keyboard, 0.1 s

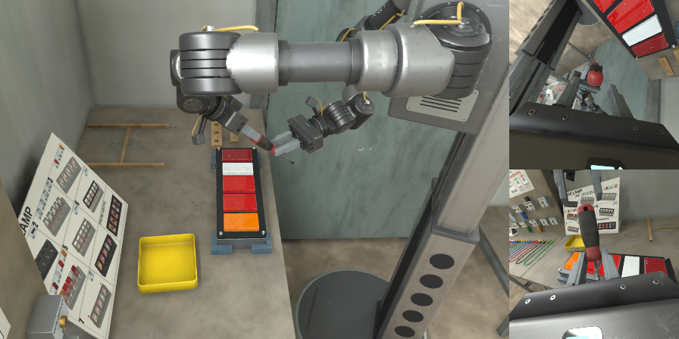R 102 782 982, -86 20 -46, -47 0 88, 27. L 25 698 940, 62 71 33, -56 11 82, 52. Base. Camera 967, 4 66 75, 100 -6 0

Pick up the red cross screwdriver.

R> x12 L> s1 B -5 0 -1.7
